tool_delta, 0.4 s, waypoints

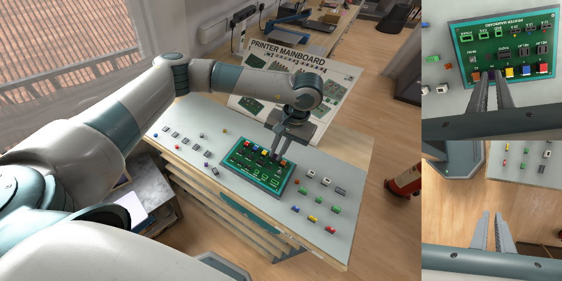R 431 338 31, 0 100 0, 58 0 81, 13. L 223 522 362, 0 100 0, -81 0 58, 15. Base. Camera 1425, 0 78 63, 100 0 0

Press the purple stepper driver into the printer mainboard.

R500500500500500500500 L500502500500500500485 B500500500
